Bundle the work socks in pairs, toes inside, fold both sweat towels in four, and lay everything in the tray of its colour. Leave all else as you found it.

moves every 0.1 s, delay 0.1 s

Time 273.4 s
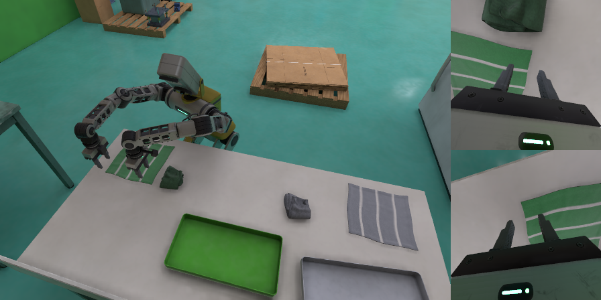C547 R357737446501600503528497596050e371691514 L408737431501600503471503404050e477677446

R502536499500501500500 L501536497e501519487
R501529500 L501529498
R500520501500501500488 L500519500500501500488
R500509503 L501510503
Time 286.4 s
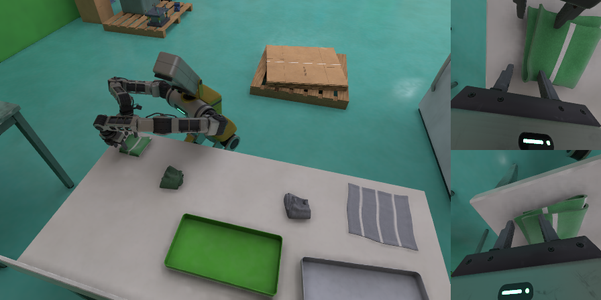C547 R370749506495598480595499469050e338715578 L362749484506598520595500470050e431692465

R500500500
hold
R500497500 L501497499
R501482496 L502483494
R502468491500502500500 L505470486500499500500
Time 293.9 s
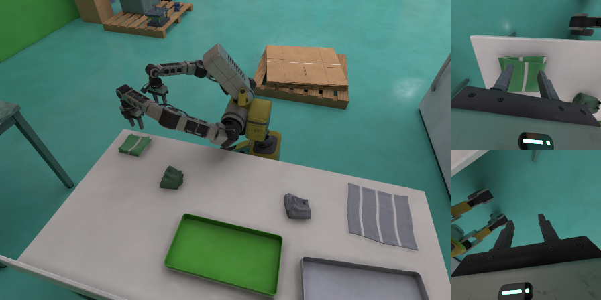C547 R411732553503600498410504544050e468695592 L387732505503600498590496456050e445683465

B427500499
B427500499
B428500499
B430500499
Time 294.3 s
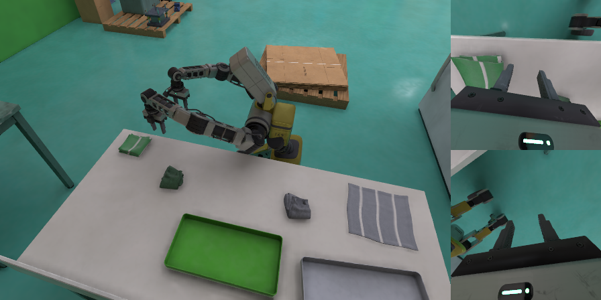C547 R442732545503600498410504544050e499695583 L418732497503600498590496456050e476683457

B431500499
B433500499
B436500500
B439500500
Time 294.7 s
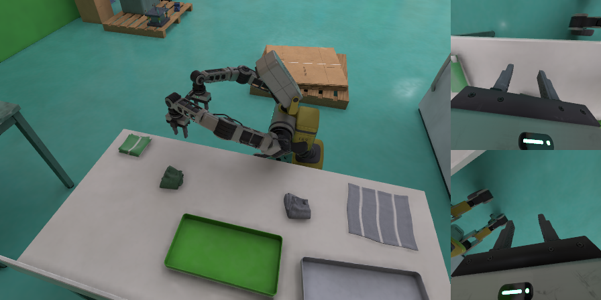C547 R471732537503600498411504545050e529695575 L448732489503600498589496455050e505683449

B443500499
B447500499
B451500499
B455500499
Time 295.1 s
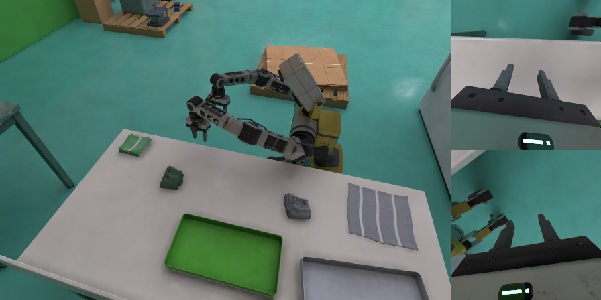C547 R496732530503600498411504545050e553695568 L472732482503600498589496455050e529683442

B460500500
B466500500
B471500500
B477500499
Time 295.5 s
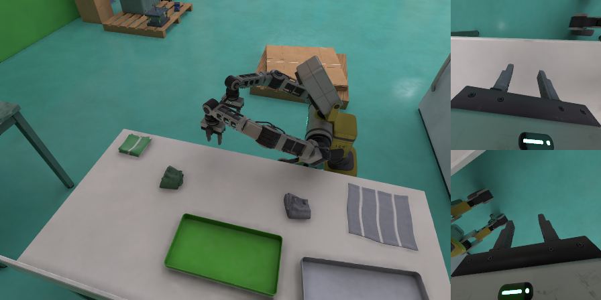C547 R513732526503600498411504545050e571695564 L489732478503600498589496455050e547683437

B483500499
B489500500
B494500500
B498500502
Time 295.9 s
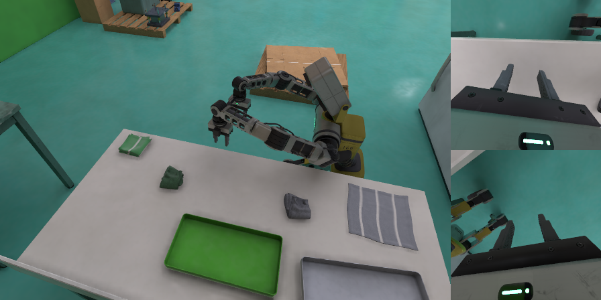C547 R521732524503600498411504545050e579695562 L497732476503600498589496455050e554683435

B500500507
B501500514
B500500521
R500500499 L500500499 B500500527
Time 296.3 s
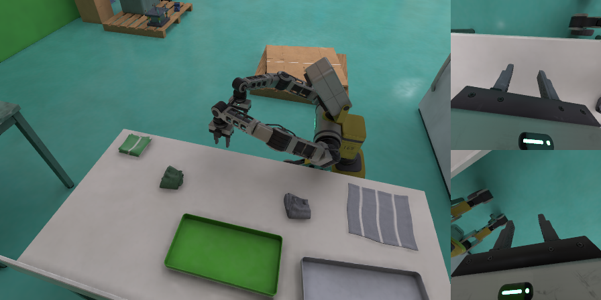C547 R521732521503600498410504543050e577695560 L498732472503600498590496457050e556683433

B499500533
B500500539
B500500544
B500500550
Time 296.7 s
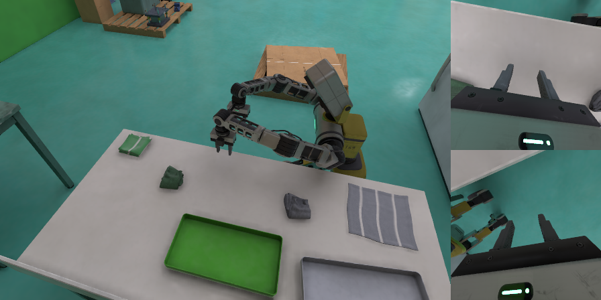C547 R519732508503600499406504534050e571695553 L501732458504600499594496466050e563683425

R500500499 L500500499 B500500555
B500500560
B500500564
B500500569
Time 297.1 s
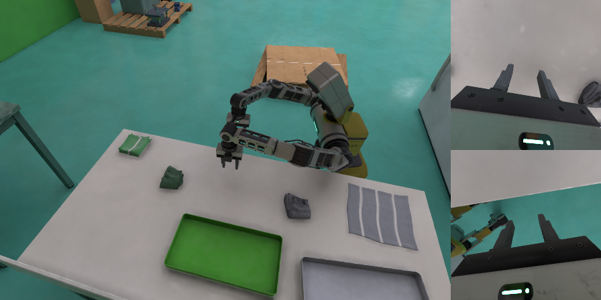C547 R519732487504600499402504518050e563695539 L509732434504600500598496482050e576683412

L501500500 B500500572
B500500575
B500500578
B500500580
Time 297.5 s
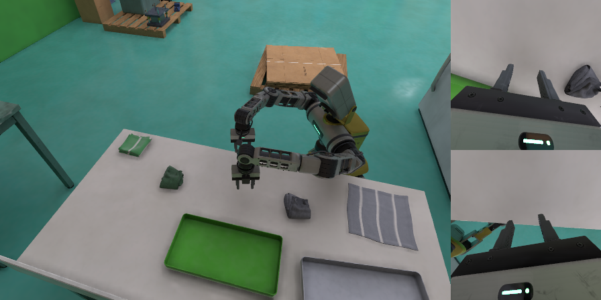C547 R524732460504600500400504496050e555695520 L526732406504600500600496504050e596683398

B500500581
B500500583
B500500584
B500500584
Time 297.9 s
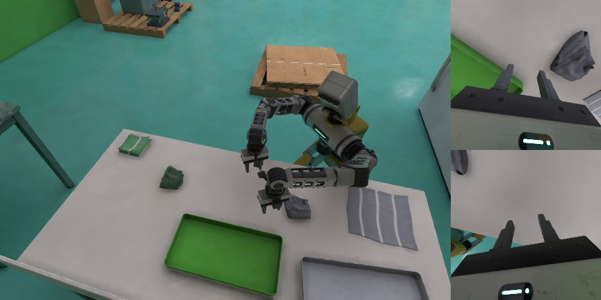C547 R536732431504600501404504471050e552695497 L552732379503600501596496529050e622683389

B500500583
B500500582
B500500581
B500500579
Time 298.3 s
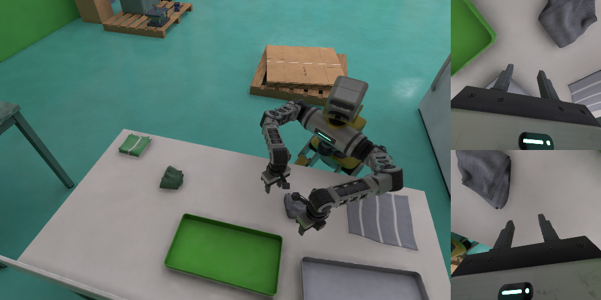C547 R557732405503600502415504448050e555695474 L585732359503600502585496552050e649683387

B500500577
B500500574
B500500570
B500500566
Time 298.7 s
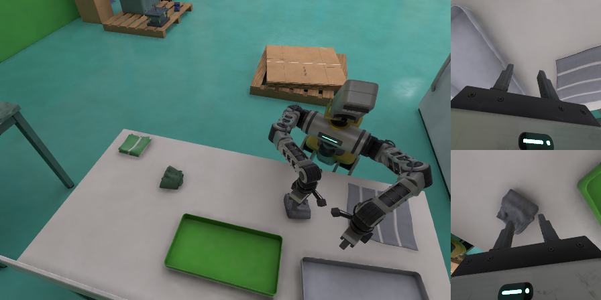C547 R581732387503600503430504429050e563695453 L619732349502600503571496571050e675683391

B500500563
B500500558
B500500553
L499500500 B500500548
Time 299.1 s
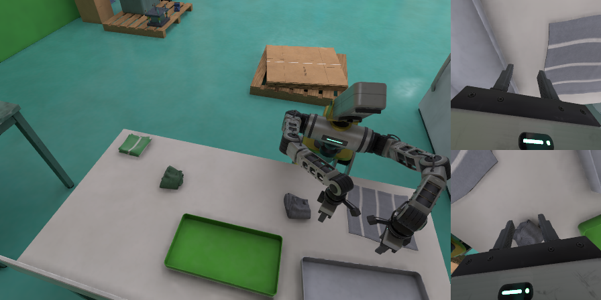C547 R603732376502600503445504417050e572695438 L648732347502600503555496583050e695683399

B500500542
R499500500 B500500536
B500500530
B500500524
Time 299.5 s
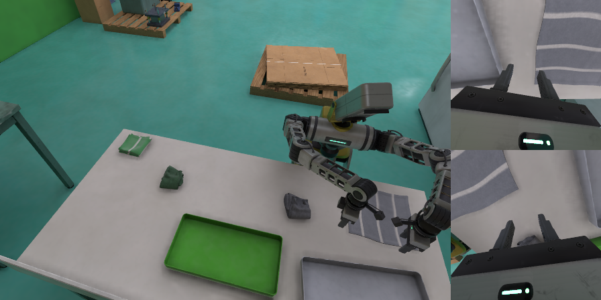C547 R619732372501600503456504410050e581695429 L667732348501600503544496590050e707683406

L499500500 B500500518
R499500500 B500500511
B500500505
hold
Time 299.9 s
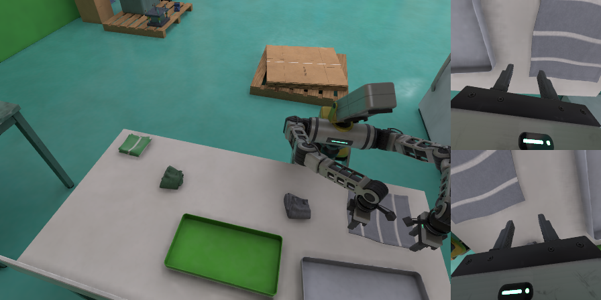C547 R626732370501600503461504408050e584695425 L676732350501600503539496592050e712683410

hold
R509516496500497500500 L511516502500497500500e516509499
R519532491500495500500 L521532503500495500500e529515500
R523541490500494500500 L525541503500494500500e531519500
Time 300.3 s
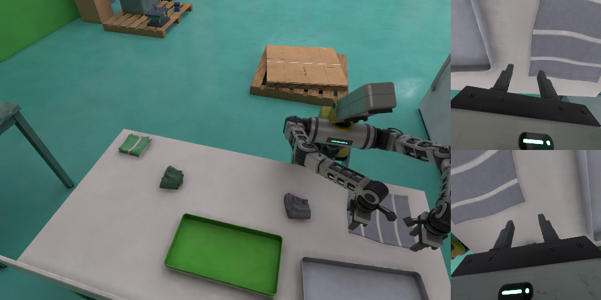C547 R627735370502600503463504407050e586697425 L677735350502600503537496593050e715684410

R518540492500494500500 L520540504500494500500e527520500
R510534495 L512533502
R505525498499499500488 L506525501500499500487
R502513502 L502513504
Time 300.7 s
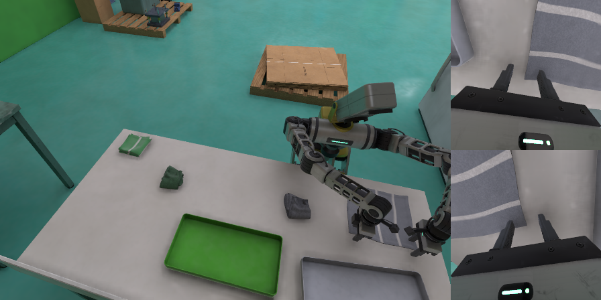C547 R635751366501600504470504405050e593705422 L686751352501600504530496595050e726692410

R502503505500500500475 L502504506500500500488
R502503506 L503503506
R502503506500500500490 L503503506500500500487
R502503507500500500490 L503503507
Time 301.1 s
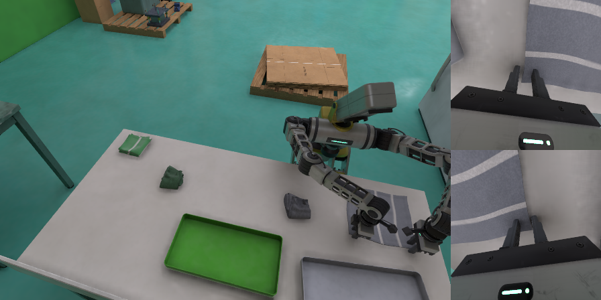C547 R636754368501600503470504405025e590706422 L687754354501600503530497595025e728693410

R502503507500500500493 L503504507501500500494
R502503507500500500493 L503503507501500500494
R502503506500500500495 L503503506
L502503504
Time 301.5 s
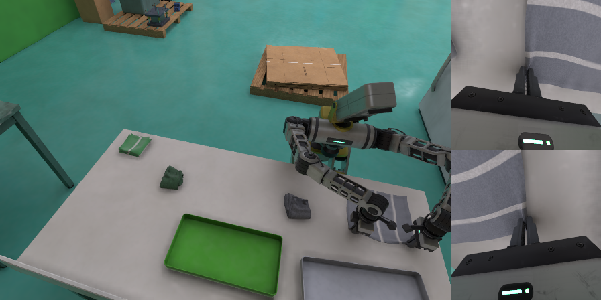C547 R637754371501600503470503405006e587706422 L688754357500600503530497595004e731692412

R500502502
L501502501
hold
R500502500
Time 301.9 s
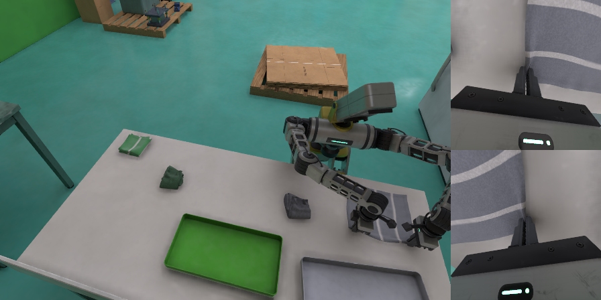C547 R637754372501600503470503405004e586706422 L688754358500600503530497595004e732692413

hold
R500501501 L501501501
R502491507 L503492507
R504480514 L505480514
R507471523 L507471522499500500500
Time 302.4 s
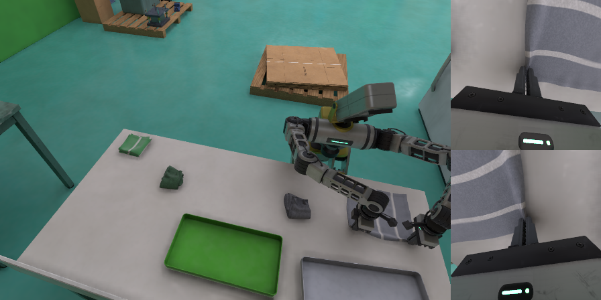C547 R638751374501600503470503405004e586705422 L689752360501600504530496595004e733692414

R509469530 L509469530
R511474537499500501500 L512474536
R513481541 L514480540500500500500
R514489544 L515489543
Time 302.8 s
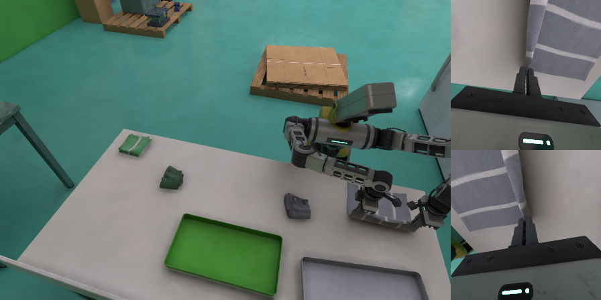C547 R642740388501600501470501404004e582697425 L693740374501600502530498595004e742688423

R514496545 L515496544500500500500e529508528
R514505545500500500500 L515505544500500500500e528513527
R513513543 L514513543500500500500e528523524
R512521539500500501500 L513521539500500500500e525532519
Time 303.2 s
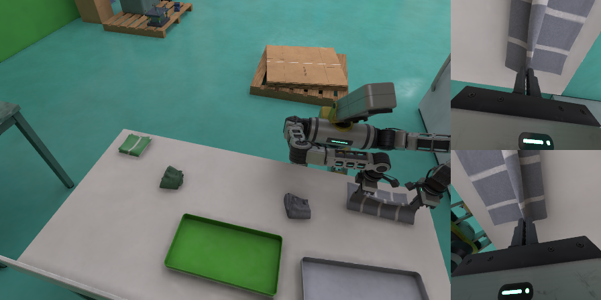C547 R648739408501600501470501405004e579693426 L699739393500600501530499595004e754692435

R511526533 L511526533500500500500e521533517
R508526525500500500500 L509526525
R505521517500500500521 L506522517500500500520
R502511508 L503512508
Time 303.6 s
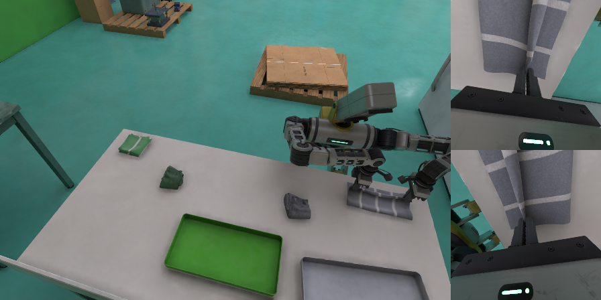C547 R652750421500600500470500405005e580695425 L703750406500600500530500595004e764705443

R501503502500500500531 L501503503500500500540
R500499500 L500499500
R500498500 L500498500
hold
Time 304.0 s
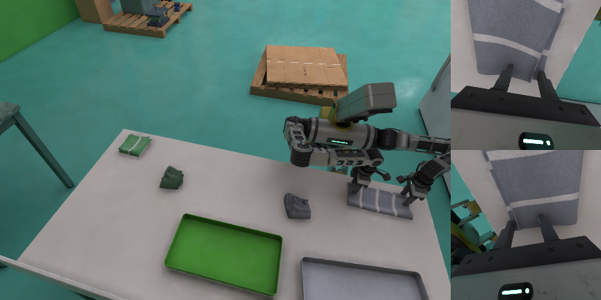C547 R652751423500600500470500405050e580696425 L704751407500600500530501596050e765708444

hold
hold
R495481500 L495481501
R489465501500501500500 L489464503501502500500
R480467503501509500500 L482468506501511500500
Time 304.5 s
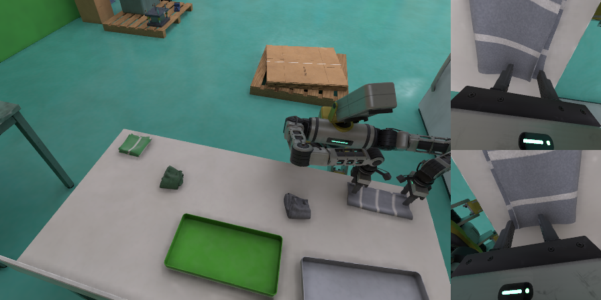C547 R652748422500600500470500405050e579695426 L703748407499600500530500596050e764706444

R474478504502519500500 L478481507501522500500
R472487504503529500500 L479490507502531500500
R473493504504536500500 L482495507502537501500e488485491
R470496504505539500500e470492516 L482498506502540501500
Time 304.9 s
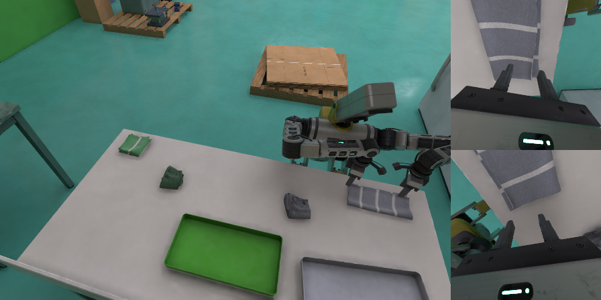C547 R641737424501600503446503416050e569689430 L694738410500600501557499582050e759697438

R465497505505539500500e465493520 L480498507502540501500
R462497505505539500500 L477499508503540501500
R461497505505539500500 L475500509502540501500
R460497505505539500500 L473500509502540501500
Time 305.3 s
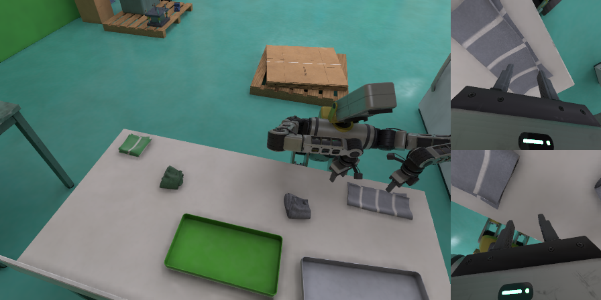C547 R626735426505600509408508462050e554687438 L685737413501600505594497535050e753691433

R460498505505539500500 L473500509502540501500
R461498505505539501500 L473500508502539501500e475488483
R461497505505538501500 L474500509502539501500
R460497504505538500500 L474500509502540501500
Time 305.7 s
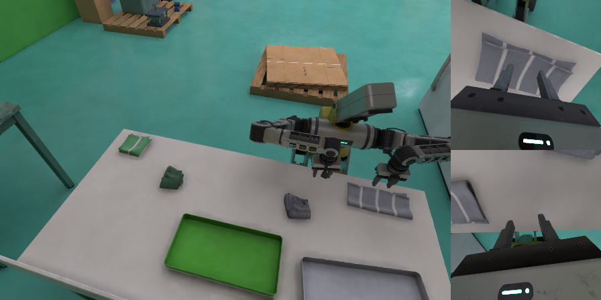C547 R609734428511599511403509521050e537688451 L673737417503600507597498475050e743686425

R460498504505539500500 L473500508502540501500
R462497504505538500500e478507537 L473500508502540501500
R466497504504534500500 L473500509502540501500
R479499502502520501500 L473500509503539501500e468498486
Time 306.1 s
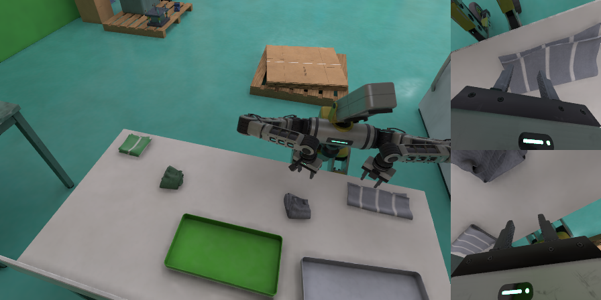C547 R591733429518598510431506572050e525692467 L662737420507600507565501424050e730684417

R493500500501506501500 L473500508502539500500e468498488
L474500507501540500500e467500489
L474500508500540500500e467501490
R500500500500500500500 L473500507498540500500e466501492
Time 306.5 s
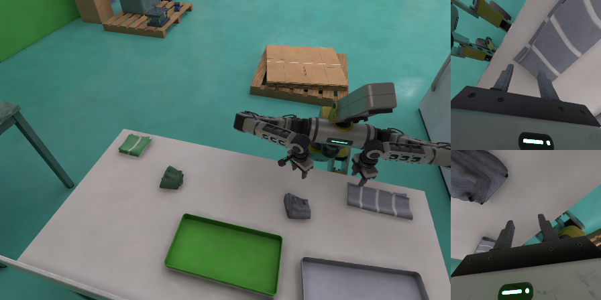C547 R586733429519598509445504584050e523693472 L650737424510599504509503401050e715683411

L473500507498540500500e466501494
L473500507498540500500
L472500507498539500500
L472500507498539500500
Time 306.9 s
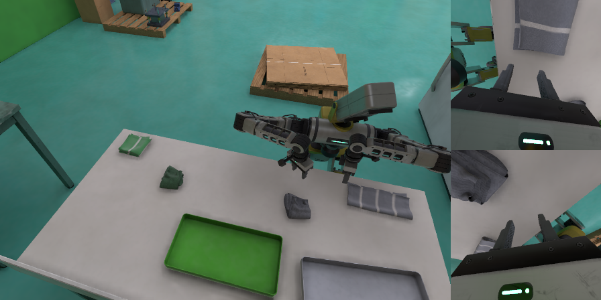C547 R586733429519598509445503584050e523693472 L638737427511599495450501413050e700684407

L472500507498540499500
L472500507498540499500
L471500508498540500500e475504503
L471500508498540500500
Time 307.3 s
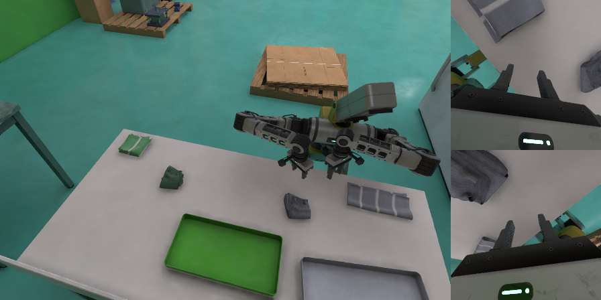C547 R586733429519598509445503584050e523693472 L625737430507599487410500457050e687687407

L471499508497540500500
L471500508498540500500
L471500508498540500500
L471500508498540500500
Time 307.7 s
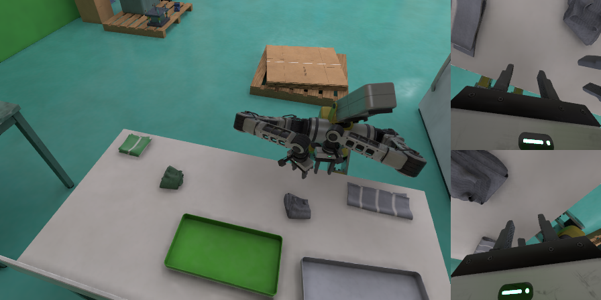C547 R586733429519598509445504584050e523693472 L612736433497598482401500517050e676689408

L472500509498540500500
L472500509498540500500
L473500509498537499500
L483500506498523500500
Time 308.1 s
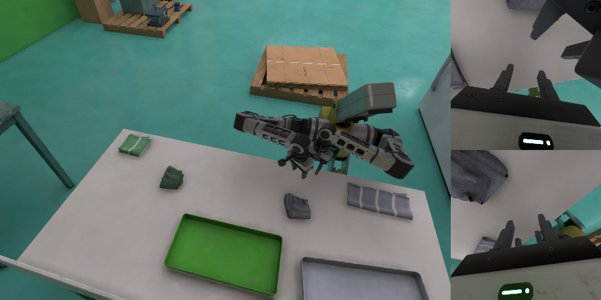C547 R586733429519598509445503584050e523693472 L600736437487598484429502570050e668694409

hold
hold
hold
L500500500 B500500501
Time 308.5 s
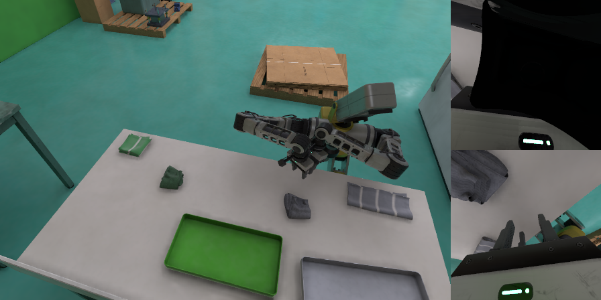C547 R586733429519598509445504584050e523693472 L595736438484598485445503583050e665695410

B500500507
B500500517
B500500530
B500500542
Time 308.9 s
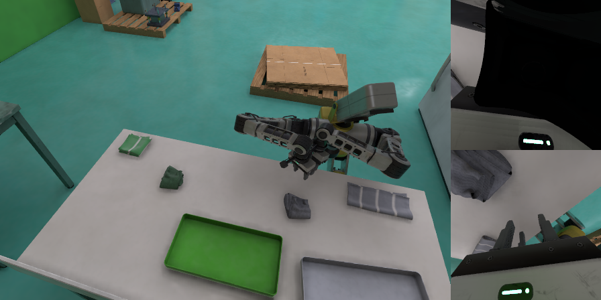C547 R588733427519598509442504582050e523693469 L597736437485598485441503581050e667695411

R501500500 B500500552
L501500500 B500500561
B500500568
R501500499 B500500572
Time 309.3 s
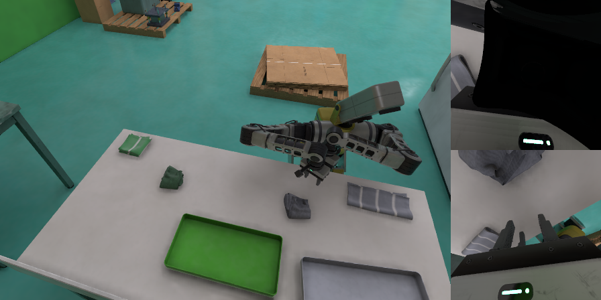C547 R601733419517598512429504571050e529693451 L608736429488598483429503570050e680695415

B500500575
B500500576
B500500574
B500500569
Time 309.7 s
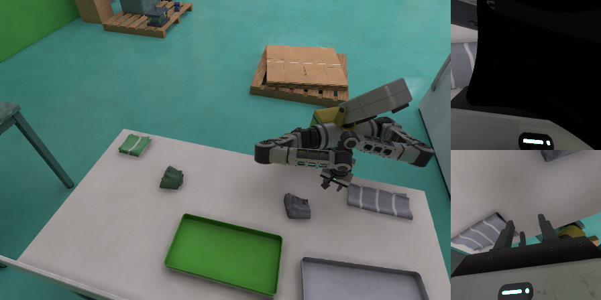C547 R620733411514598516415503553050e543693425 L624736423492598480414503552050e698695425

B500500563
B500500556
R499500500 B500500547
B500500536
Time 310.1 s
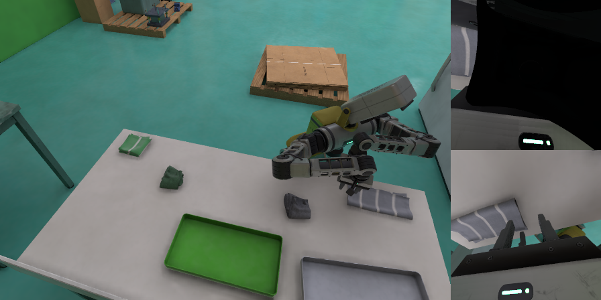C547 R636733407511598518407503536050e558693407 L638736420496598479406503535050e711695437

B500500524
B500500512
R499500500 L499500500
hold
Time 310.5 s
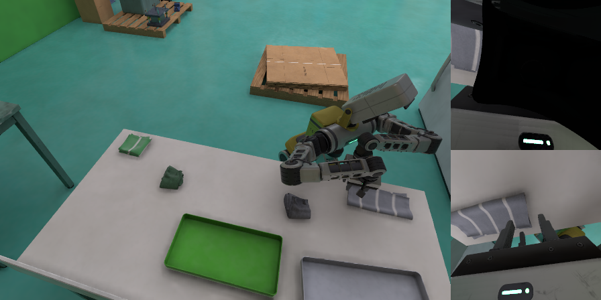C547 R642733407509598519405503530050e566693400 L643736420497598479404503529050e715695442

hold
hold
R497516499 L504512508
R495532497500499499500 L508525515500499501500
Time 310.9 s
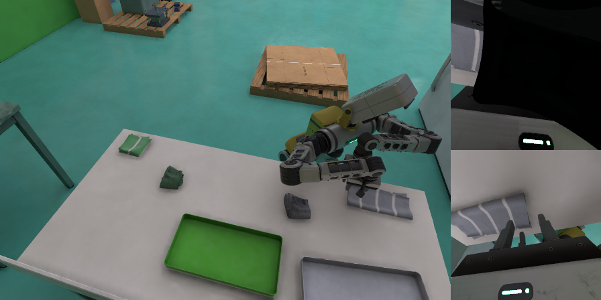C547 R641733407510598519405504530050e565693400 L643737420497598479404503529050e715695442

R495539497 L508531514
R496537498500499499500 L506531511501499500500
R497530499 L504526507
R499521499500500500488 L502518503500500500487
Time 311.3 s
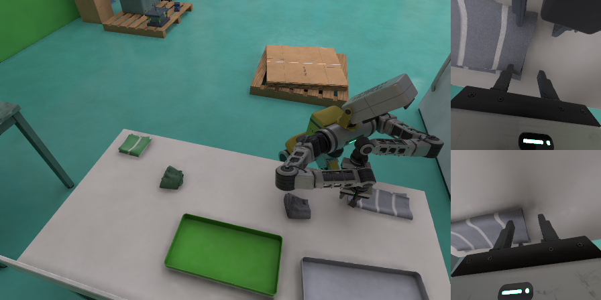C547 R639750406511598519404505529050e562701399 L646750426497598479404503528050e719700441

R502511499 L503509500
R505503498499500500486 L505504498501500500486
R507502498 L507502498
R507502498500500501488 L508502498500500500488
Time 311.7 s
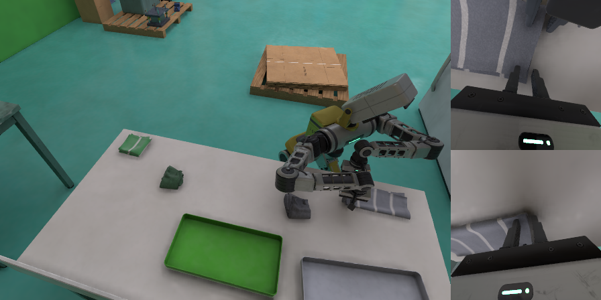C547 R640753405511598518404505529025e562702399 L647753426496598479404502528024e721702441

R507502498 L508502497500500500500
R507502498501500501494 L507503497501500500493
R507502497501500500494 L507503497501500500493
R506503497500500500500 L507503498
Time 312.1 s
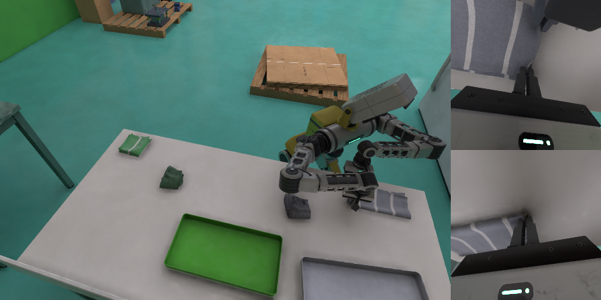C547 R644753405510598519404505528006e566701397 L650753425496598479404502528005e724703442

R504502498 L505502499
hold
hold
hold
R507491497e507491499 L508491498
